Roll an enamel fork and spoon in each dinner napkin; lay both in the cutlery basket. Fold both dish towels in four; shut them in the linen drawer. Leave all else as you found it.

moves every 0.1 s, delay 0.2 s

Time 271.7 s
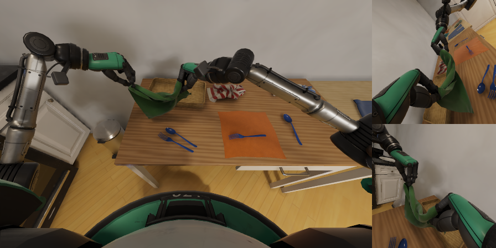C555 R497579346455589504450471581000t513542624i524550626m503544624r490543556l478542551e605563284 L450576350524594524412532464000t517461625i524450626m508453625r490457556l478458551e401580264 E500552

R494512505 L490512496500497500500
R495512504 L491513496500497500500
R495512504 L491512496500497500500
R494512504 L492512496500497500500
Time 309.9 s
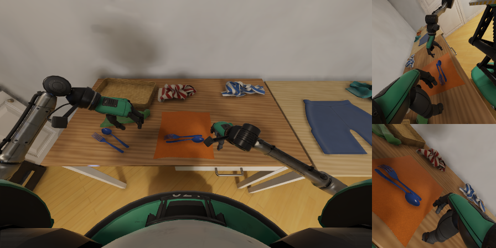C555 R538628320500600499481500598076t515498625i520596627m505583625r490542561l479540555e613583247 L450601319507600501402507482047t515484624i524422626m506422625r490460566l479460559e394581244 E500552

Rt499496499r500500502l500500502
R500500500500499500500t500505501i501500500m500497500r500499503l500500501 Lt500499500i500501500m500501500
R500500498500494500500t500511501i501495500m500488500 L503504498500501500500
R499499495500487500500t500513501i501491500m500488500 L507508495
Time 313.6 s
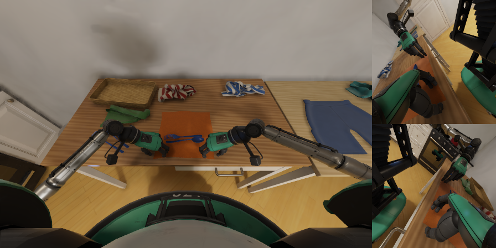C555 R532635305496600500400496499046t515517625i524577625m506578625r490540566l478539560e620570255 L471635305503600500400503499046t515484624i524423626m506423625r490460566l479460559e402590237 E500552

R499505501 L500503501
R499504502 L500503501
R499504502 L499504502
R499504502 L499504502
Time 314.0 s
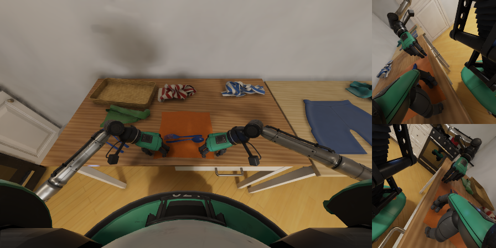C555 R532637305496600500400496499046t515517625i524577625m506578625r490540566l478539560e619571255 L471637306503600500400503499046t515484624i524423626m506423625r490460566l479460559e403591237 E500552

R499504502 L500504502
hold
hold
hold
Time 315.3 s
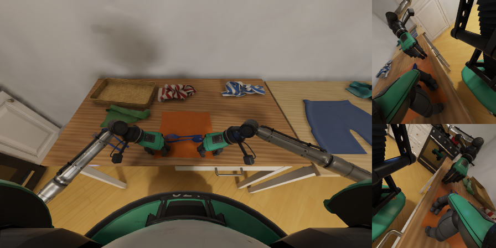C555 R529638306497600500400497499034t515519624i524568625m506568625r490540566l478539560e617574257 L473638307503600500400503499035t515483625i524434626m506432625r490460566l479460559e405592239 E500552

Rt500507500i500495500m500495500 L501502500t500491499i500506499m500505500
Ri500495500m500495500 Lt500490499i500506500m500505500
Rt500507500i500495500m500495500 Lt500491499i500506500m500505500
R500502500t500508499i500495500m500495500 Lt500493500i500505500m500505500
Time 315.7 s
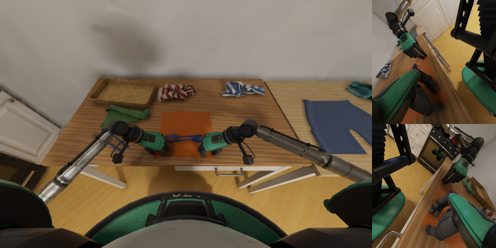C555 R529638307497600500400497499025t515522625i524562625m506562625r490540566l478539560e617574257 L473638307503600500400503499024t515479625i524442626m506439625r490460566l479460559e405592239 E500552

Rt500509499i500495500m500495500 Lt500493500i500506499m500505500
Rt500508499i500495500m500495500 Lt500493500i500506499m500505500
Rt500506500i500495500m500495500 Lt500491499m500505500
Rt500506500i500494500m500495500 Lt500491499i499503499m500505500
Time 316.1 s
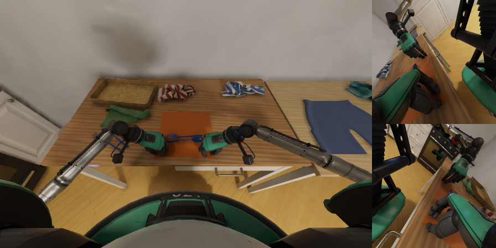C555 R529638307497600500400497499013t515528625i524556626m506556625r490540566l478539560e617574257 L473638307503600500400503499012t515473625i524448625m506445625r490460566l479460559e405592239 E500552

Rt500506500i500494499m500495500 Lt500491499m500505500
R500501500t500508500m500495500 L501501500t500493500m500504500
Rt500508499 Lt500493499
R500500500t500508499 L501500500t500493499
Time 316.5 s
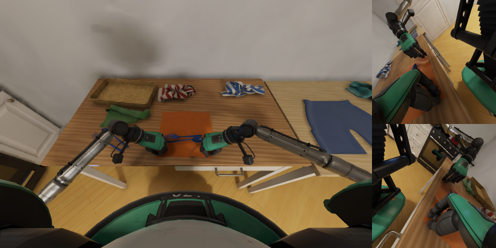C555 R529638307497600500400497499002t515533625i524550625m506550626r490540566l478539560e617574257 L473638307503600500400503499000t515465625i523453624m506451626r490460566l479460559e405592239 E500552

R500499500t500508500 L501499499t500492499
R501496500t500507500 L501495499
R500493499t500508499 L500492500t500493499
R500491500t500507497i499497499m500496498r500500499l501500499 L500491500t500492499i500499500
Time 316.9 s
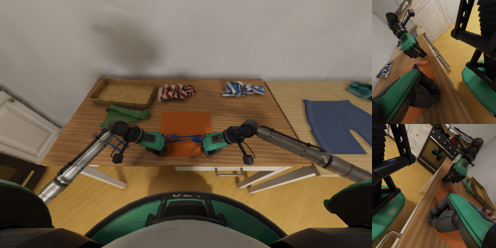C555 R529637306496600500400496499000t515539625i524548625m506547626r490540566l478539560e617574257 L474638307503600500400503499000t515461625i524452625m506452626r490460566l479460559e405592239 E500552

R500491500t501515495i497493497m499493496r500500497l501500498 L500492500t501491497i499502499m499505497r500500499e502501500
Rt501521492i496491496m498490494l501500497 L500494500t501485494i498506498m499508495r500500497l500500498
Rt500502499i499502500m499502499r500500497 Lt502480492i497509497m498511494
Rr500501499 Lt500495498i499501499m500500498r500500497l500500497
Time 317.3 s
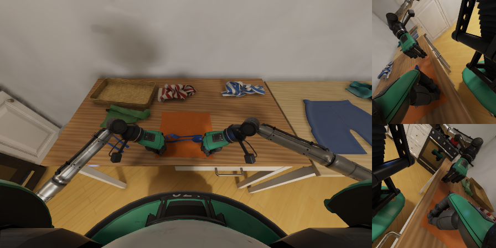C555 R529634306496600500400496499000t515541625i524548625m507548626r490540565l479539559e618573257 L474634307503600500400503499000t515459626i524450625m507451627r490460566l479460559e404592239 E500552

Rt501506498i500499500m503501499 Lt500497499m501499499r500499498
Rt502514495i498494498m501495497r500501499l500501499 Lt501495498i499502499m503498499r500499499l500500499
Rr500500497l500501498 Lt501492497i499502499m501502499
Rt501508497i499496498m500496498r500500497 Lt501491497
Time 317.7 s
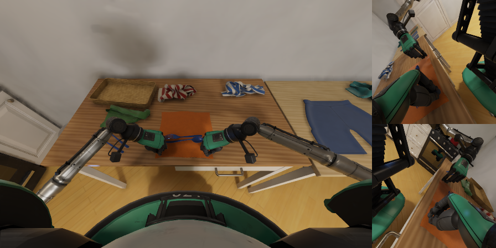C555 R529634306496600500400496499000t515542625i524551626m506550626r490541563l479539557e618572257 L474634307504600500400504499000t515458625i523451625m505451625r490460562l479460557e405592239 E500552

Rt501508497i499496498r500501498l500500498 Lt501490497i499502499m499503499r500500499l500500499
Rt501509497i499495498l500500499 Lt501491497i500502499m499502499
Rt501511496i498494498m499495497r500501499l500500499 Lt501492497
Rt501512496l500501499 Lt501492497
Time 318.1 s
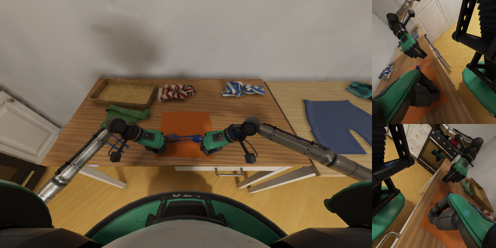C555 R529634306496600500400496499000t515544624i524551625m506550625r490541560l479540555e618572257 L474634307504600500400504499000t515458625i523451625m506451625r490459562l478460556e405592239 E500552

Rt501510496r499500499
Rt501510496
hold
Rt501512496r500500499
Rm500495497
Rl500500499 Li500499500
R501500500500500501500t501507497i499497498m500498498l501500500 L499501500500500499500t501495498i500498500m501498499l501500501
R504501501500500503500t500492500i501510501m500511501r500499503l500500502 L498502499500500497500t500508500i501487501m501486501r500500502l501500502
R507502501500500504500t500478501i501519501m500521501r500499504l501497504 L497503499500500496500t500522500i501476501m501480501l500500502
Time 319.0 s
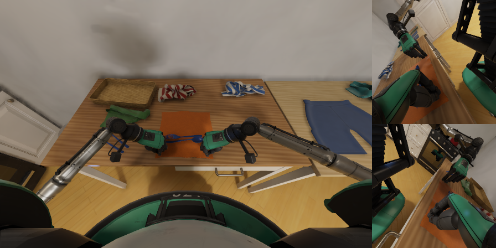C555 R529634306496600500400496499000t515544624i524551626m506550625r490542558l478541553e618572257 L474634307504600500400504499000t515458624i524452625m506451625r490459561l478460555e405592239 E500552

R508503501500500504500t500475501i501521501m500525501l501498504 L497503499500500496500t500525501i502476500m500478501r500500502
R506502501500500503500t500479500i499517499r500500502l501499503 L498502499500500497500t500519500i499483499m500483500r500500502l500500502
Ri499510498m500508499r500500502l500500503 Li499491499r500500502
Ri499505499r500500502l500500502 Lr500500502
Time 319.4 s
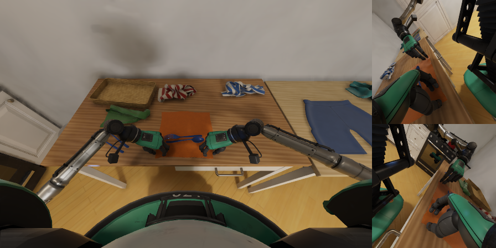C555 R531635307491600500400491499032t515524625i525570627m506573626r490541562l479539557e619571255 L473635306509600500400509499034t515479625i525429626m507430626r490459563l478460557e404592237 E500552

Rt500498500r500500502 Lt500501500
Rr500500502
R500501500 L500501500
R499503500 L500503500l500501501
R499504499 L500505500
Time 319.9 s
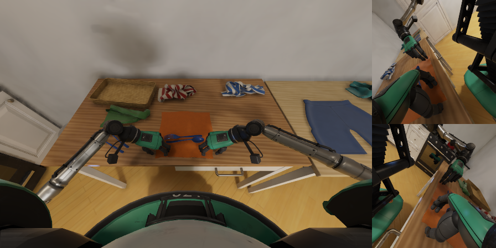C555 R531635307490600500400490499045t515517624i523577625m506577625r490541565l479539559e619571255 L473635306509600500400509499046t515484625i524423625m507423625r490459566l479460559e404592236 E500552

R499505499 L499506500
R499505500 L499506500
R499505500 L500505500
R499504499 L500505500
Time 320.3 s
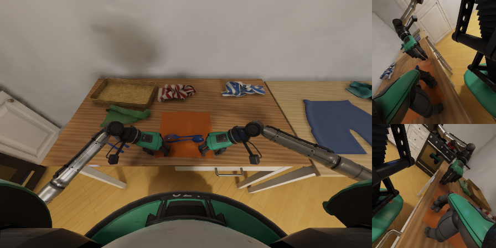C555 R531637307490600500400490499046t515516625i523577625m506577625r490541566l479539559e619572255 L472637306509600500400509499046t515484625i524423625m507423625r490459566l478461560e404592236 E500552

hold
hold
Lt500499500m500501500
R498504500t501506500i500495500m500496500 L502505500t500495500i500505500m500505500
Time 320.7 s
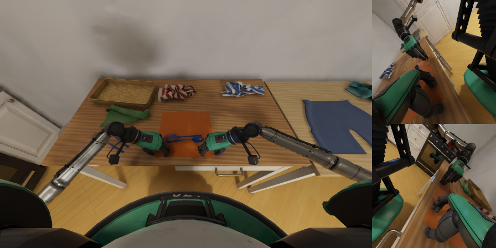C555 R531637307491600500400491499046t514516624i523577625m506577625r490541566l479539559e618572255 L472637307509600500400509499046t515484624i524423625m507423625r490459566l478461560e404592237 E500552

R496504500 L504505500
R495504500t500506500i500495500m500496500 L505505500i500505500m500505500
R494504500i500495500m500496500 L505506500t500494500i500504500m500505500
R494504500i500495500m500496500e498502503 L506506500i500504500m500505500
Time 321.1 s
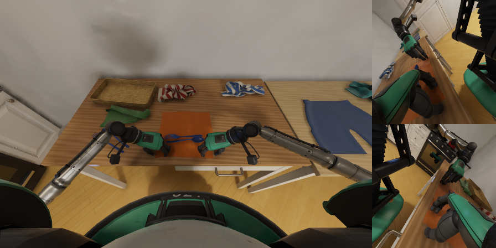C555 R530637307492600500400492499043t515515625i523573625m506573625r490541566l479539559e618573256 L473637307508600500400508499044t515486625i524427625m507427625r490459566l478461560e405592237 E500552

R494504500t501502500i500495500m500496500 L507506500t500498500i500504500m500505500
R495504500t501502500i500495500m500496500 Li500504500m500505500
Ri500495500m500496500 Lt500497500i500504500m500505500
Rt500503500i500495500m500496500 Lt500497500i500504500m500505500
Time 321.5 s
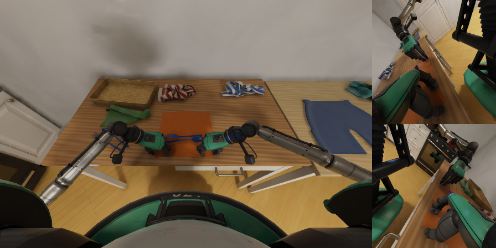C555 R528637307492600500400492499040t515513625i523567625m506569625r490541566l479539559e618573257 L475637307508600500400508499042t515490625i524432625m507433625r490459566l478461560e406593238 E500552

Ri500495500m500496500 L501506499i500505500m500506500
Ri500495500m500496500 Li500505500m500506500
Ri500495500m500496500 Li500505500m500506500
Ri500495500m500496500 Li500505500m500506500
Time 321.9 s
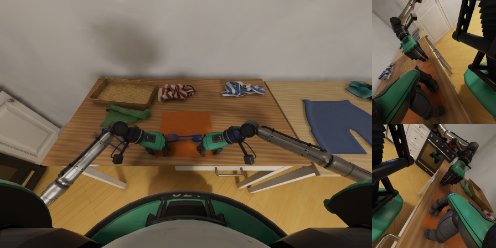C555 R528637307492600500400492499035t514512625i523561625m506564625r490541566l479539559e617573257 L475637307508600500400508499038t515491625i524437625m507440626r490459566l478461560e406593238 E500552

Ri500495500m500496500 Li500505500m500506500
Ri500494500m500496500 Li500505500m500505500
Ri500494500m500495500 Li500505500
Ri500494499m500495500 Li500505500
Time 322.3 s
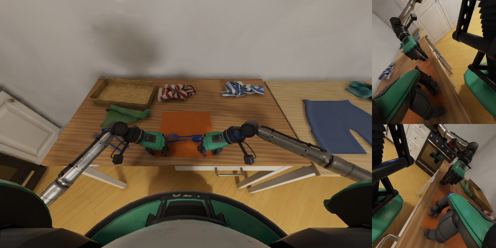C555 R528637307492600500400492499030t514512625i524555626m506559625r490541566l479539559e617573257 L475637307508600500400508499031t515491625i524443625m507447626r490459566l478461560e406593238 E500552

Ri500494498m500495500 Lt500491500i500501500m499502499
R500503500i500496499m500495500 L500505500t501484498i499504498m499505497r500500498l501499498
R500502500m500495500 L500504499t501477497i498506497m499507496r500500497l501500497
R500501500m500495500 L501503499t501475496i498507497m499507496l501500497
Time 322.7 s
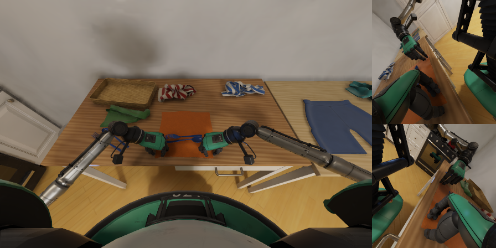C555 R528637307492600500400492499023t514512625i524547624m506553625r490541566l479539559e617573257 L475637307508600500400508499027t515491625i524448625m506450625r490459566l478461560e406593238 E500552

R499500500t501509500i500501501m500500499 L501501499t501482497i499506498m499507498r500500497l501500497
R499497500t501515499i499501500m500498499r500500499 L501497500t501490498i499505499m500505499r500500497
R499494500t501520497i498495498m500495497r500500497l500501498 L500494500i499504500l501500498
R500491500t501522495i497492496m499491496l501500497 L500492500t500494499i499505499r500500497l500500498
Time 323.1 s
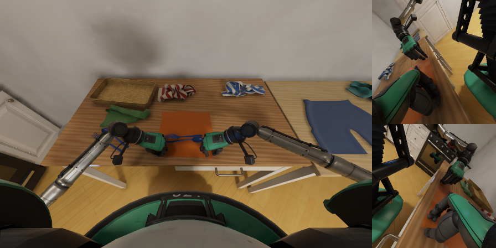C555 R528637306491600500400491499016t515517625i524547625m506549625r490541566l479539559e617573256 L475638306509600500400509499000t516467621i522455622m505459621r490459562l479461556e406593237 E500552

R499492500t501516496m499492497r500500497l501501497 L500492500t500492499i499506498l500500498
R499495500t500500502i502505502m500502503r500500503l500500502 L500495500t499502502i502497501m500495503r500500506l499500505
Rt500501502i502506503m501507504 Lt499499502i501496501m500492503
Rt500503501i502507502m501508502 Lt499497502i501493502m500492503l500500505
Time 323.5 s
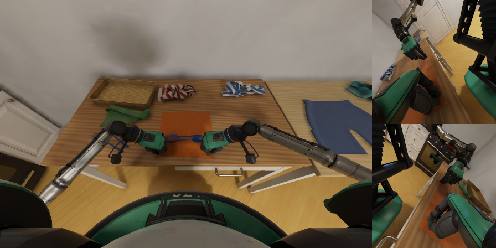C555 R527634307490600500400490499000t515533622i522542623m505542622r490541562l479540556e618572257 L475635306509600500400509499000t516466622i523456623m506459622r491460559l479461554e405593237 E500552

Rt500506500r500500501 Lt500495501
Rt500504500i501511502m500508500 Lt500494500
R498500499t500496500i501515501m500512500 Lt500493500i501496501m500499500
R495500499500500499500t500490500i502518501m500516500 Lt500493500
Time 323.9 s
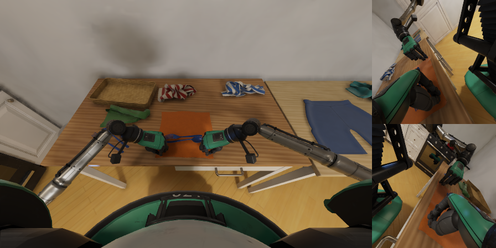C555 R527634307490600500400490499000t515536624i523547625m506550625r490541566l478539559e618572257 L475635306509600500400509499000t515465625i523453624m506451625r490460566l479461559e405592237 E500552

R492501500500500498500t500484500i500519499m500518500 Lt500497499i501498500m500500499
R492501501500500498500t500482500i500520499m500518500 Lt501493498i500500499m500502499r500500499l500500499
R493501501500500498500t500482500i499519499m500518500 Lt501490496i499502499m500504498r500500498l500499498
R493501500500500498500t500482500i500519500m500518501 Lt502483494i498504498m499507497r500500497l501500497
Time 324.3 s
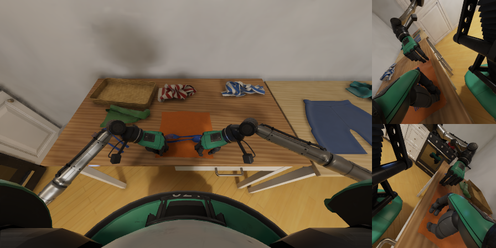C555 R525634306492600500400492499029t515525624i524568626m506569625r490540566l478539560e617573258 L475635306509600500400509499000t515461625i523452625m506450625r490460566l479461560e405592237 E500552

R492501499t500482500i500518500m500518500 Lt502484494i499504498m499506497r500500497l501500497
R492501500500500498500t500481500i500518500m500518500 Lt502483494i499505498r499500497l501500498
R492501500t500482499i500516499m500517500 Lm500505497r499500497l500500498
R493500500500500498500 Lt502486494i499503498m500504497r500500497l500500498
